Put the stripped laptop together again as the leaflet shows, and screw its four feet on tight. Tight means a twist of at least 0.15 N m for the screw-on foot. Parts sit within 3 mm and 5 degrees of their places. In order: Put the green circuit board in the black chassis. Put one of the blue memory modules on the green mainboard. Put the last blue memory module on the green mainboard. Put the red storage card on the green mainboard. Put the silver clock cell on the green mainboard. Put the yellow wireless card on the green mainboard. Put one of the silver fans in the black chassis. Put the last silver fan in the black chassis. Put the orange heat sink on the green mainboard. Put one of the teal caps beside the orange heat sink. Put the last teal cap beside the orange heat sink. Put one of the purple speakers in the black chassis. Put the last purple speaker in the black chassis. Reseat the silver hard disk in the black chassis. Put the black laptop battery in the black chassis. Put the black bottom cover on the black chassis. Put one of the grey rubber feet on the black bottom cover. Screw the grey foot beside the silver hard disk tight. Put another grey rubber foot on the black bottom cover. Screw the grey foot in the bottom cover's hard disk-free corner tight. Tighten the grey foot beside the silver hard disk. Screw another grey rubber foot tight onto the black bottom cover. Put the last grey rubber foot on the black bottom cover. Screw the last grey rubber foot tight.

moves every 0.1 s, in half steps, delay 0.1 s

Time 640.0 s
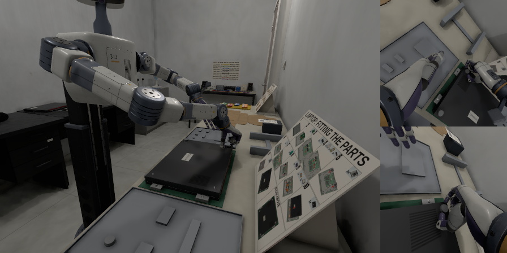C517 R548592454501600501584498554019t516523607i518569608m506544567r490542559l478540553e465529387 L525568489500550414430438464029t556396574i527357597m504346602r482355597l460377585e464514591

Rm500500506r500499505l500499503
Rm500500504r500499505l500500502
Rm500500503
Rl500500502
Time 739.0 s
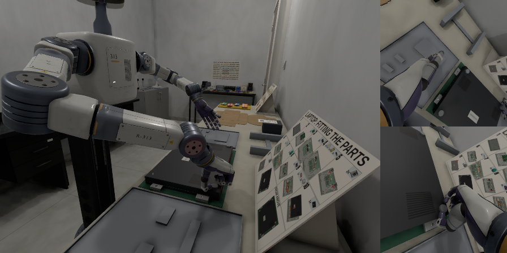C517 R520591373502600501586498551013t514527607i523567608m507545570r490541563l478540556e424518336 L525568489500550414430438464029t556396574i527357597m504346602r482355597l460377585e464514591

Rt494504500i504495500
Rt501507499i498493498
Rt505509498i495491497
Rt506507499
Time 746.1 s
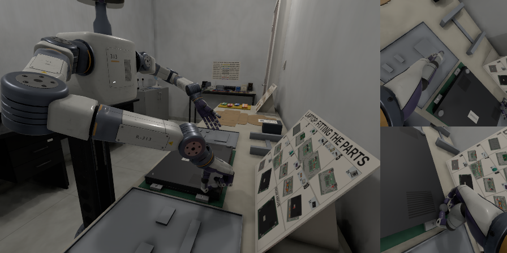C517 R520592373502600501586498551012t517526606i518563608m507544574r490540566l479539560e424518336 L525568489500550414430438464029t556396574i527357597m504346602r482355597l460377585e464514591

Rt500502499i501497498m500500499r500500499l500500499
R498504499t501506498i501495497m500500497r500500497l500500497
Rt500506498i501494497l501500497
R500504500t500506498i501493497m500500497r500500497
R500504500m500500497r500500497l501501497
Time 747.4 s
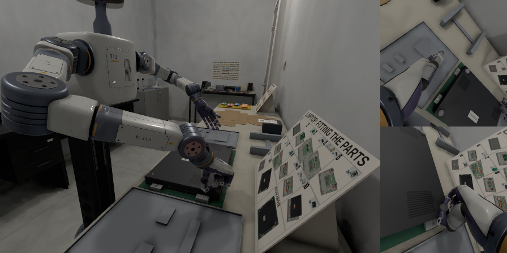C517 R519592373502600501586498551009t517530606i518563607m507544564r490541557l479541552e424518336 L524568489500550414430438464029t556396574i527357597m504346602r482355597l460377585e464514591

hold
hold
Rr500501499
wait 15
R500500500t500503499i501495499
Rt500501500i500499500
Rt500498500i500502500
Rt499496500i499504500
hold
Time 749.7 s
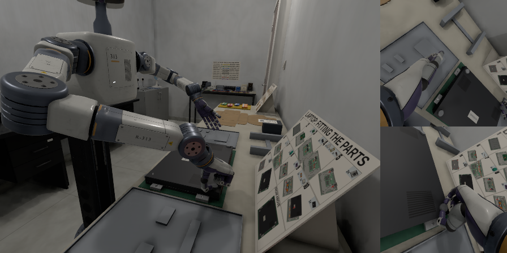C517 R519592373502600501586498551011t517529606i518565608m507545563r490542556l478542551e424518336 L525568489500550414430438464029t556396574i527357597m504346602r482355597l460377585e464514591

Ri500502500
Rt500499500
hold
Rt501499500
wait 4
Ri499501499
hold
hold
Rt499500500i500500501
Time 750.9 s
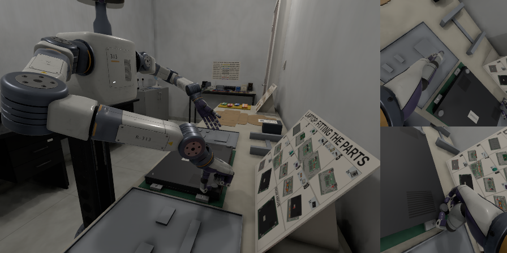C517 R519592373502600501586498551016t517525606i517568608m507545563r490542556l478542551e424518336 L525568489500550414430438464029t556396574i527357597m504346602r482355597l460377585e464514591

hold
Ri500499500
hold
R500502500500494500500t500501500
R501502498500476500500m500500501r500500501
R501500498498462499500
R501500498498456499500i500501500
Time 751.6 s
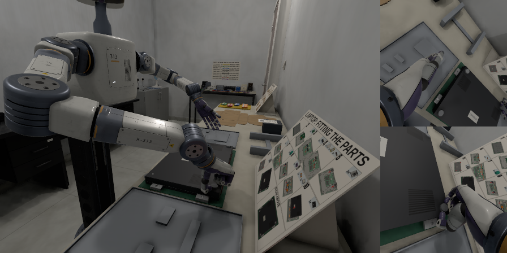C517 R519592372502600501577498563015t517526606i517567607m507545564r490542557l478542551e425520337 L525568489500550414430438464029t556396574i527357597m504346602r482355597l460377585e464514591

R500500500500454500500
R500502500499448502500
R500502500497442500500l500500501
R502500501498440499500
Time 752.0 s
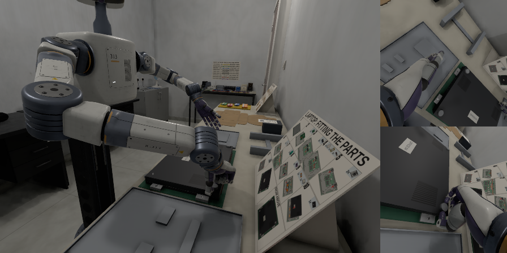C517 R519592372502600501549499587015t517526606i517568607m507545564r490542557l478542551e432523341 L525568489500550414430438464029t556396574i527357597m504346602r482355597l460377585e464514591

R500500500500442500500i500500501
R500500500500444500500
R500500500497446500500
R500502500497456500500
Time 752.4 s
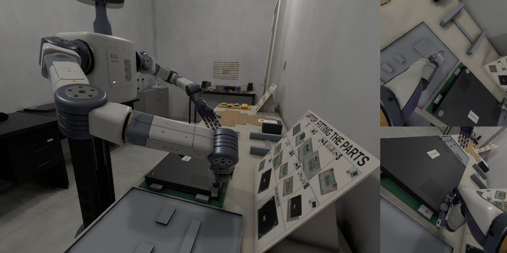C517 R519592373502600501509498600015t517526606i517568608m507545564r490542557l478542552e442524349 L525568489500550414430438464029t556396574i527357597m504346602r482355597l460377585e464514591

hold
R501502498500494500500
hold
hold
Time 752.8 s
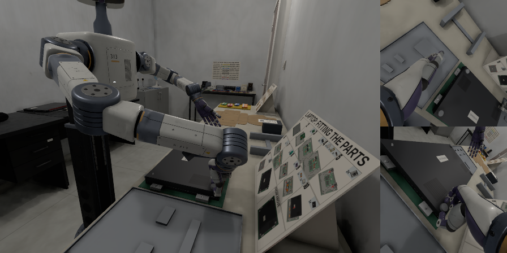C517 R519592373502600501499499600015t517526606i517568608m507545564r490542557l478542552e445524352 L525568489500550414430438464029t556396574i527357597m504346602r482355597l460377585e464514591

hold
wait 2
Rt501504500i500495500m500499510r500498509l501497508
hold
Rt501504500
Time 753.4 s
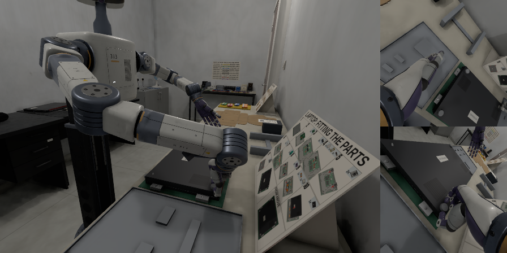C517 R519592373502600501499499600011t517528606i517566607m507544570r490540562l479539556e445524352 L525568489500550414430438464029t556396574i527357597m504346602r482355597l460377585e464514591

R498502499i500501500
Rt500499500i500498500l500501500
Rt500502498i501495498m500500498r500500498l500501498
Rt500504498i501492497m500500497r500500497
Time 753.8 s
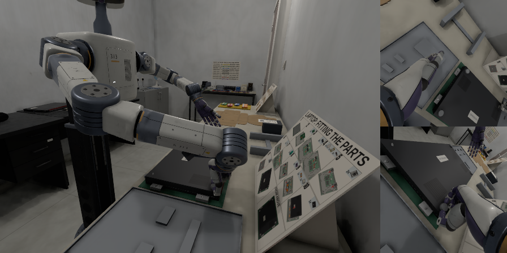C517 R519592373502600501499499600009t517530605i518565607m507544573r490540565l479539559e445524351 L525568489500550414430438464029t556396574i527357597m504346602r482355597l460377585e464514591

R500504500m500500497r500500497l501500497
Rt500506498i501492497m500500497r500500497
Rm500500497r500500497l501500498
R500504497t501506498m500500497r500500497l500500498
Rm500500497r500500497l500500498
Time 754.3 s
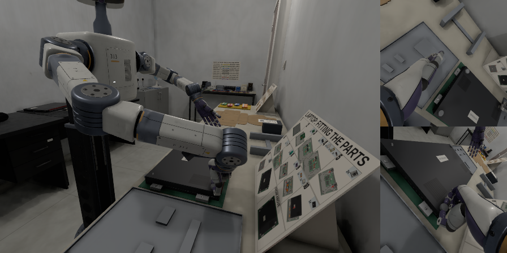C517 R519592373502600501499499600009t517530606i518564607m507544568r490540561l479539555e445524351 L525568489500550414430438464029t556396574i527357597m504346602r482355597l460377585e464514591

hold
R500504500m500500497r500501497l500501498
hold
hold
Rm500501498r500501499l500501498
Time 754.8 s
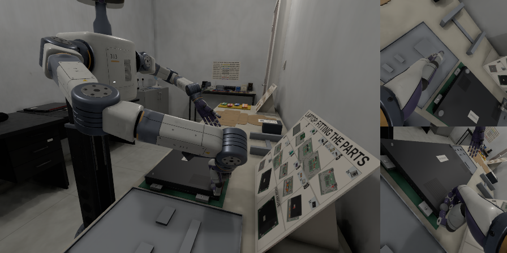C517 R519592373502600501499499600009t517530606i518564607m507545563r490541557l479541552e445524351 L525568489500550414430438464029t556396574i527357597m504346602r482355597l460377585e464514591

hold
hold
Rr499501499
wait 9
R500502500500506500500
R500504500500518500500
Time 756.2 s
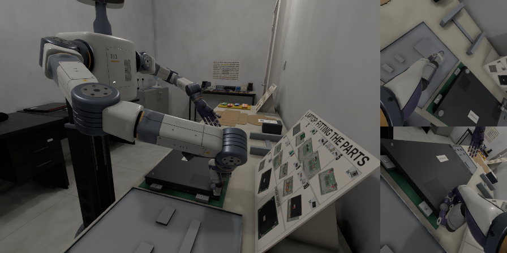C517 R519592373502600501501499600009t517530606i518564607m507545563r490542556l478541551e444524351 L525568489500550414430438464029t556396574i527357597m504346602r482355597l460377585e464514591

R500504500500526500500
R498504499502530501500
R500502500502532501500
R501502498502534501500
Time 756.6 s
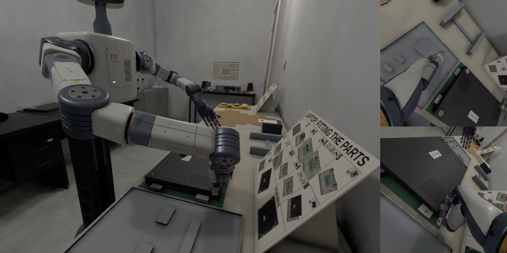C517 R519592373502600501521499598009t516530606i518564607m507545563r490542556l478541551e439525347 L525568489500550414430438464029t556396574i527357597m504346602r482355597l460377585e464514591

R501504498501530498500
R501504498501520498500
R500500500500494500500
hold
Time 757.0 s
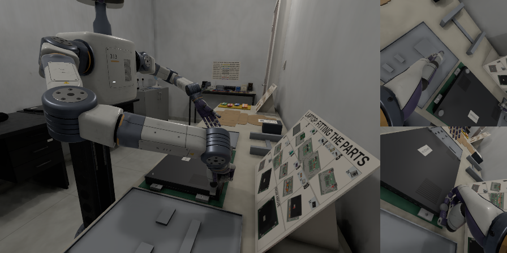C517 R519592373502600501531499595009t516531606i518564607m507545563r490542556l478541551e436525345 L524568489500550414430438464029t556396574i527357597m504346602r482355597l460377585e464514591

hold
hold
hold
R500500500500500500500t501503499i501495499
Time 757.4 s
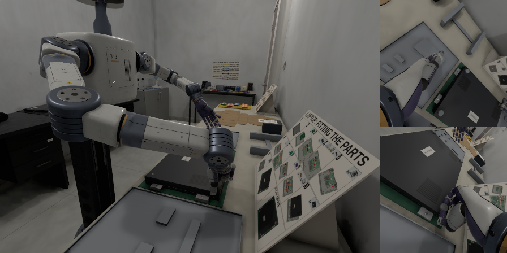C517 R519592373502600501529499596009t517530606i518564608m507545563r490542556l478541551e436525345 L525568489500550414430438464029t556396574i527357597m504346602r482355597l460377585e464514591

Rt500501500i500499500
Rt500498500i500502500
Rt500496501i500504499
Rt500496500
hold
Rm500500501r500500501
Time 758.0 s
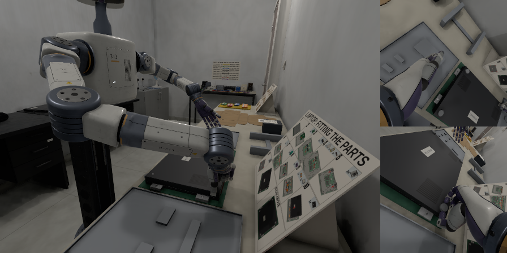C517 R519592373502600501529499596015t516526606i518568607m507545563r490542557l478541551e436525345 L525568489500550414430438464029t556396574i527357597m504346602r482355597l460377585e464514591

Ri499500501
hold
Rm500499505r500500503l501498502
Rl501498503
Ri500501500
Rr500499502
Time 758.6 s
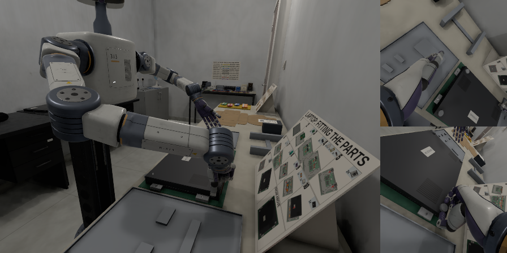C517 R519592373502600501529499596015t516526606i517568607m507544568r490542560l479539554e436525345 L525568489500550414430438464029t556396574i527357597m504346602r482355597l460377585e464514591

Rl500500501
Rl500500501
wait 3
R500500500500498500500
Rl500500501
R500500500500498500500
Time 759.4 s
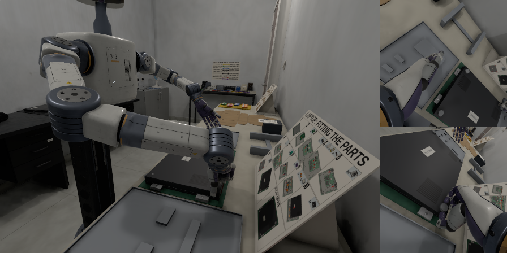C517 R519592373502600501528499596015t516526606i517568607m507544568r490541561l479539555e437525345 L525568489500550414430438464029t556396574i527357597m504346602r482355597l460377585e464514591

R500500500500498500500
hold
R498500499
hold
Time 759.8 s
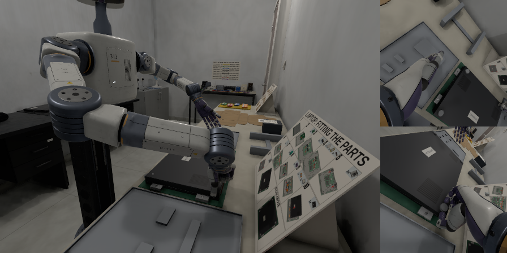C517 R519592373502600501527499596015t516526606i517568607m507544568r490541561l479539556e437525346 L525568489500550414430438464029t556396574i527357597m504346602r482355597l460377585e464514591

Rm500500502r500500502l500500501
Rt501500500m500500504l500500502
Rm500500504r500499503
Rm500500503r500500502l500500502
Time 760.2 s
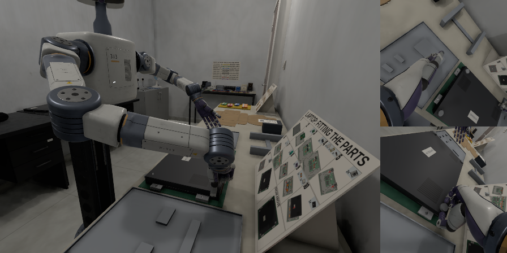C517 R519592373502600501527499596015t517526606i517568608m507544572r490541563l478539557e437525345 L525568489500550414430438464029t556396574i527357597m504346602r482355597l460377585e464514591

Rr500500502
hold
Rt500505500i500495500m500500501r500500501l501500501
hold
Ri500495500
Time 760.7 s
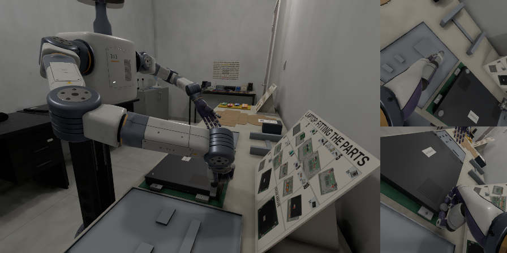C517 R519592373502600501527499596010t517529606i517565608m507544574r490541566l479539559e437525345 L525568489500550414430438464029t556396574i527357597m504346602r482355597l460377585e464514591

Ri500501500
R500502500t500499499i500498499
R500504500t500502498i501495498m500500497r500500498l500500498
Rt500504498i501492497r500500497
Rm500500497l501500497
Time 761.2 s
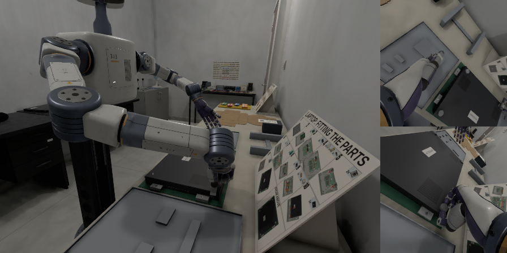C517 R519592373502600501527499596009t517530605i518564607m507544572r490541564l479539558e437525346 L525568489500550414430438464029t556396574i527357597m504346602r482355597l460377585e464514591

R500504497t501506499i501493498m500500497r500500497
Rt501506498m500500497r500500497l501500498
R498504499m500500497l500500498
Rm500500497r500500497l500500498
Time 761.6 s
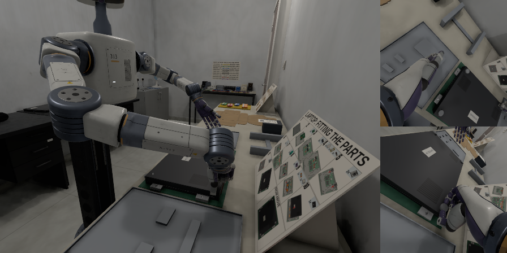C517 R519592373502600501527499596008t517530606i518564607m507544568r490541561l480539555e437525346 L524568489500550414430438464029t556396574i527357597m504346602r482355597l460377585e464514591

hold
Rm500500497r500501497l500501498
hold
hold
Rm500501498r500501498l500501499
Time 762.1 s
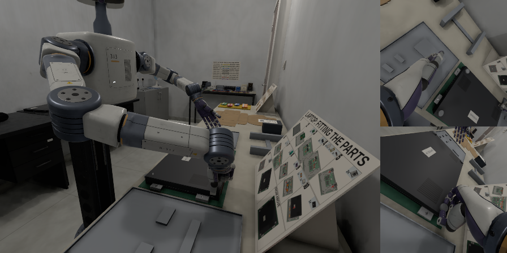C517 R519592373502600501527498596009t517530606i518564607m507544563r490542557l479541552e437525346 L525568489500550414430438464029t556396574i527357597m504346602r482355597l460377585e464514591

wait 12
R500504500500502500500
R500506500500510500500
R500504500500516500500
R501504498500520500500
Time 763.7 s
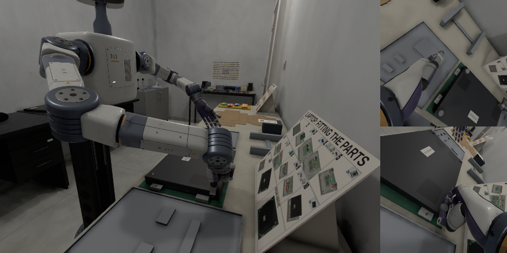C517 R519592373502600501533498594009t517530606i518564607m507545563r490542556l479541551e435526345 L524568489500550414430438464029t556396574i527357597m504346602r482355597l460377585e464514591

R501504498500520500500
R501504498500520500500
R501502498500496500500
hold
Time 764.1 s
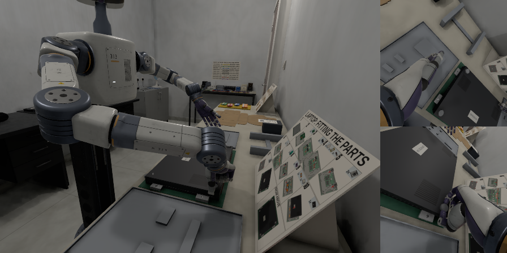C517 R519592373502600501540498592009t516530606i518564608m507545563r490542556l479541551e433526343 L524568489500550414430438464029t556396574i527357597m504346602r482355597l460377585e464514591

R503502500
R500502500500500500500
hold
Rt501504499i501495498r500501500
Rt500501500i500499500r500501500
Rt500498500i500501500r500499500
Rt500496501i500504500r500499500
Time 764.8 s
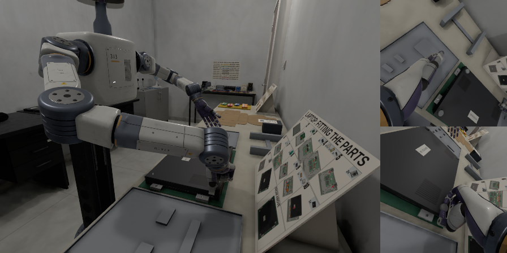C517 R519592373502600501537498593010t517530606i518564608m507545563r490542556l479541551e434526344 L525568489500550414430438464029t556396574i527357597m504346602r482355597l460377585e464514591

Rt500496500
hold
hold
Ri499502501
hold
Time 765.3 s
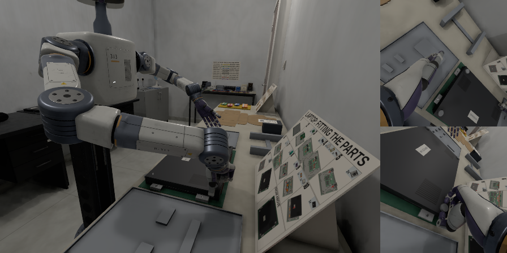C517 R519592373502600501538498593015t517526606i517568607m507545563r490542556l479541551e434526344 L525568489500550414430438464029t556396574i527357597m504346602r482355597l460377585e464514591

hold
hold
Ri499502501
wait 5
R502500501t501505500i500496500m499499512r500499510l500498508
hold
Ri501495500
Rt500498500i501495500
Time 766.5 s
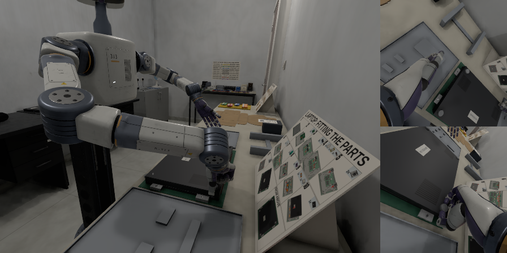C517 R519592373502600501538498593010t517529606i518565608m506543574r490540566l478539559e434526344 L525568489500550414430438464029t556396574i527357597m504346602r482355597l460377585e464514591

Rt500499500i500499500
Rt500504498i500496498m500500498r500500498l501500499
Rt501508497i501494497m500500497r500500497l501500497
Rt500504498i500497498m500500497
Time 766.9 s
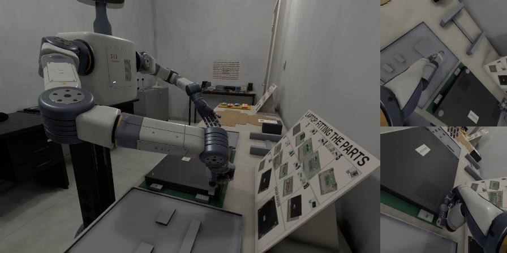C517 R519592373502600501538498593009t517529606i518563607m506544573r490541565l479539558e434526344 L525568489500550414430438464029t556396574i527357597m504346602r482355597l460377585e464514591

R501500498t501505499i501495499m500500497r500500497l501500497
Rm500500497r500500497
Ri501495498m500500497l500500498
Rt500505498i500494497m500500497r499500497l500500498
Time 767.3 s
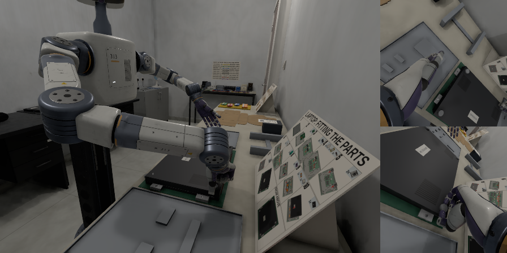C517 R519592373502600501537498593009t518530606i518563608m506544569r491540561l480539555e434526344 L525568489500550414430438464029t556396574i527357597m504346602r482355597l460377585e464514591

Rm501500497l500500498
Ri501494497m501500497r500501497l500501498
Rt500506497i501493496m500500497
Rt501508497i502491496r500501498l500501499
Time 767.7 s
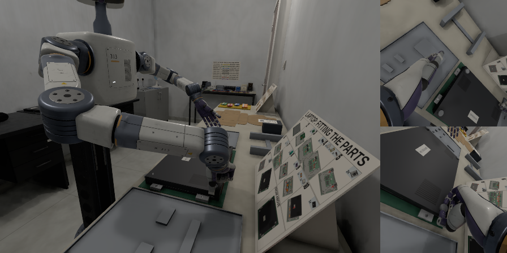C517 R519592373502600501537498593009t518530606i518563608m507544565r490541558l479540552e434526344 L525568489500550414430438464029t556396574i527357597m504346602r482355597l460377585e464514591

R501500498500506500500t501509496i502490495m500501498l500501499
R501500498500510500500t501510496i502489495r499501498
R500500500500512500500l500501499
R500500500502512501500r500501499
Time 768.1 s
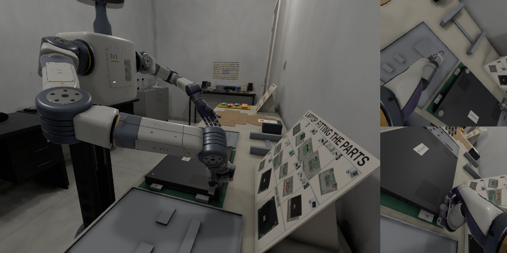C517 R519592373502600501543499591009t517530607i518563608m507545563r490542556l478541551e432526343 L525568489500550414430438464029t556396574i527357597m504346602r482355597l460377585e464514591

R500502500502512501500t502510495r500501499
R500502500500512500500
R500502500500512500500
R500500500500512500500
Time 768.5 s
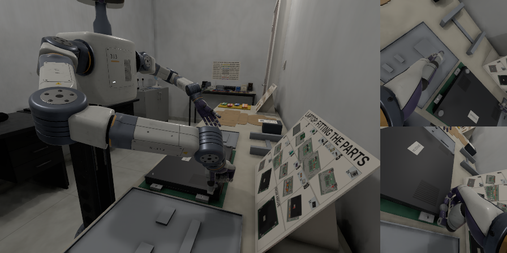C517 R519592373502600501550498587009t516530607i518564608m507545563r490543556l478542551e430526342 L525568489500550414430438464029t556396574i527357597m504346602r482355597l460377585e464514591

R500500500500510500500
R500500500500506500500
R500500500500506500500
hold
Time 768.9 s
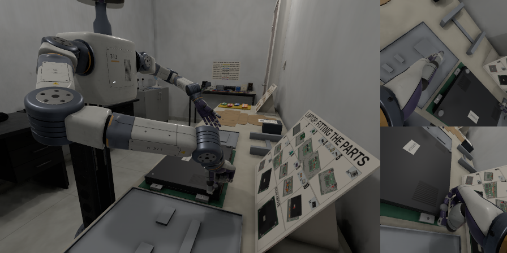C517 R519592373502600501554498584009t516530607i518564608m507545563r490543556l478542551e429526341 L525568489500550414430438464029t556396574i527357597m504346602r482355597l460377585e464514591

R500500500500504500500
R500500500500506500500
R500500500500508500500
R500500500500512500500
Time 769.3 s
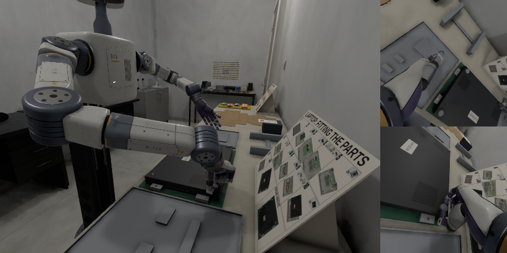C517 R519592373502600501557498582009t515530607i518564608m507545563r490543556l478542551e428526341 L525568489500550414430438464029t556396574i527357597m504346602r482355597l460377585e464514591

R500498500500514500500
R499498502502512501500
R500500500503512500500t505510495
R502500501500512500500
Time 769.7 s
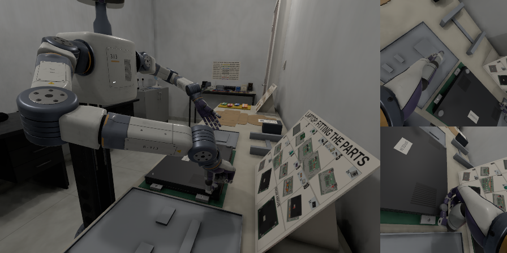C517 R519592373502600502564498577009t515530607i518564608m507545563r490543556l478542551e427525340 L525568489500550414430438464029t556396574i527357597m504346602r482355597l460377585e464514591

hold
R500500503500504500500
hold
hold
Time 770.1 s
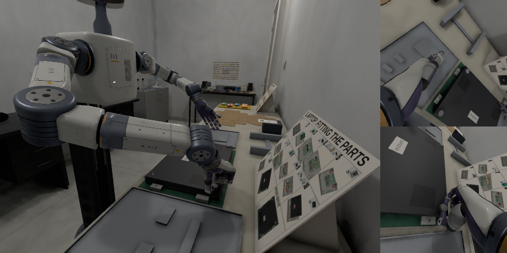C517 R519592373502600501567498574009t515530607i518563608m507545563r490543556l478542551e426525339 L525568489500550414430438464029t556396574i527357597m504346602r482355597l460377585e464514591

R499500502500506500500
R499500502500512500500
R499500502500516500500
R499502502500516500500
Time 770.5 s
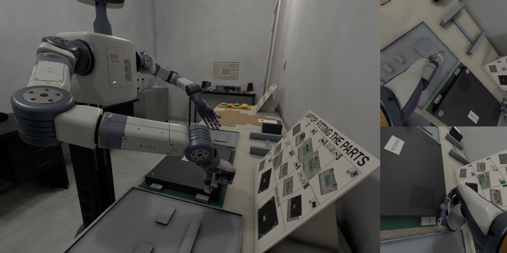C517 R519592373502600501572498569009t516530607i518563608m507545563r490543556l478542551e425525338 L525568489500550414430438464029t556396574i527357597m504346602r482355597l460377585e464514591

R499502502500516500500e494490492
R497500503500516500500
hold
Rt506511495
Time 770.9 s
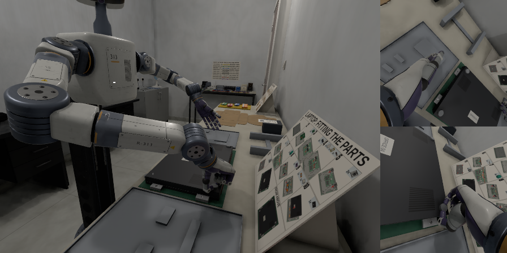C517 R519592373502600501579498562009t516530607i518563608m507545563r490543556l478542551e424523337 L525568489500550414430438464029t556396574i527357597m504346602r482355597l460377585e464515591

hold
hold
R499502502500508500500
R500502500500514500500
R500500500502516501500
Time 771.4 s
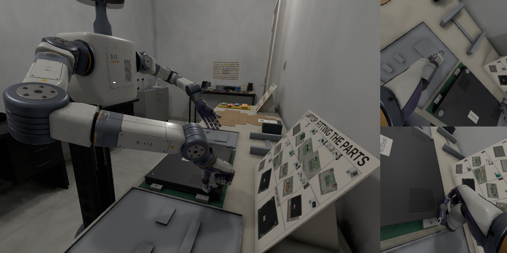C517 R519592372502600501581498559009t517530607i518563608m507545563r490543556l478542551e423523337 L525568489500550414430438464029t556396574i527357597m504346602r482355597l460377585e464514591

R500500500502516501500
R500500500500516500500
R500500500500516500500
R501500498500510500500
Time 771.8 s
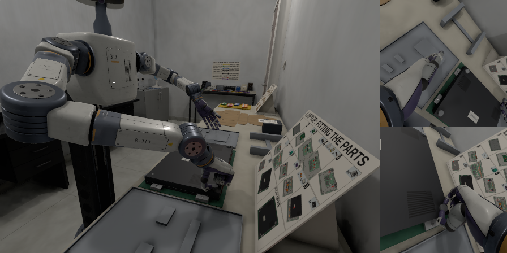C517 R519592373502600501587498550009t518530606i518563608m507545563r490543556l478542551e422522336 L525568489500550414430438464029t556396574i527357597m504346602r482355597l460377585e464515591

hold
hold
R500502497500508500500
R500502497500514500500
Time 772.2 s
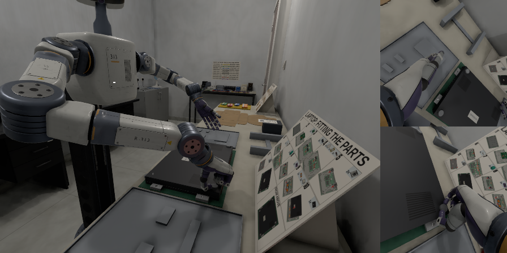C517 R519592373502600501588498547009t519530607i518563608m507545563r490543556l478542551e422522336 L525568489500550414430438464029t556396574i527357597m504346602r482355597l460377585e464515591

R498502499500516500500
R498502499500514500500
R500502500500514500500
R500502500500514500500
